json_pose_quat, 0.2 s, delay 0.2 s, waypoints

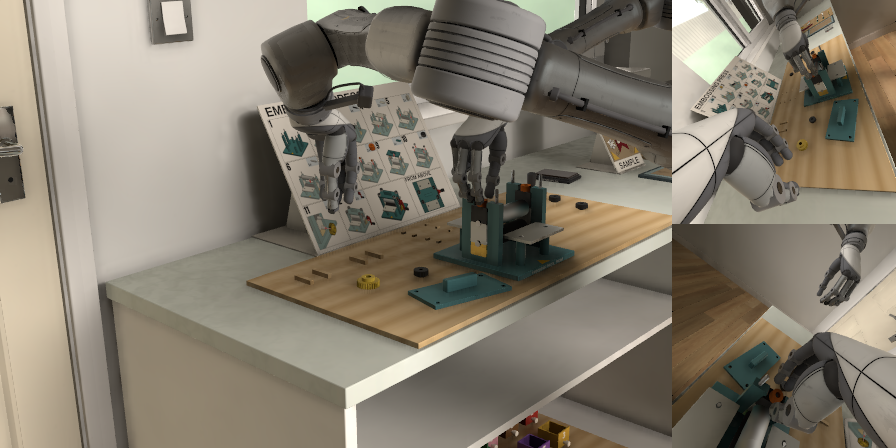R 560 71 901, -3 2 -100, 0 100 2, 24, tips 15 31 134, 26 72 136, 7 72 135, -11 44 68. L 568 399 960, 1 -1 -100, -49 87 -1, 29, tips 15 -28 134, 25 -74 135, 7 -74 135, -12 -74 131. Base. Camera -283 1229 1281, 69 -67 -29, -70 -71 -3
{"right": {"position": [0.560, 0.071, 0.901], "rotation": [0.015, -0.001, -1.000, -0.009], "gripper": 0.024, "thumb": [0.015, 0.031, 0.134], "index": [0.026, 0.072, 0.136], "middle": [0.007, 0.072, 0.135], "ring": [-0.011, 0.044, 0.068]}, "left": {"position": [0.568, 0.399, 0.960], "rotation": [0.002, -0.256, 0.967, -0.004], "gripper": 0.029, "thumb": [0.015, -0.028, 0.134], "index": [0.025, -0.074, 0.135], "middle": [0.007, -0.074, 0.135], "ring": [-0.012, -0.074, 0.131]}, "base": [0.000, 0.000, 0.000]}

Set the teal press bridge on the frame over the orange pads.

{"right": {"position": [0.556, 0.082, 0.929], "rotation": [0.016, 0.054, -0.998, -0.007], "gripper": 0.031, "thumb": [0.014, 0.027, 0.134], "index": [0.025, 0.075, 0.136], "middle": [0.007, 0.075, 0.135], "ring": [-0.011, 0.044, 0.071]}, "left": {"position": [0.568, 0.402, 0.958], "rotation": [0.001, -0.257, 0.966, -0.002], "thumb": [0.015, -0.029, 0.134], "middle": [0.007, -0.075, 0.135]}, "base": [0.000, 0.000, 0.001]}
